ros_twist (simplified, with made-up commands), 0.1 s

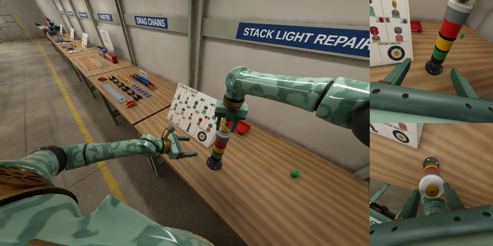R 509 23 293, 0 -1 -100, 19 -98 1, 50. L 440 149 183, 62 -66 -43, -73 -69 0, 84. Base. Camera 100 33 669, 67 29 -68, 40 -92 0

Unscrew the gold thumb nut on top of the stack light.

right_twist: {linear: {x: 0.000, y: 0.000, z: 0.000}, angular: {x: 0.00, y: 0.00, z: 0.00}}
right_gripper: {position: 0.050}
left_twist: {linear: {x: 0.000, y: 0.000, z: 0.000}, angular: {x: 0.00, y: 0.00, z: 0.00}}
left_gripper: {position: 0.084}
cmd_vel: {linear: {x: 0.000, y: 0.000}, angular: {z: 0.00}}
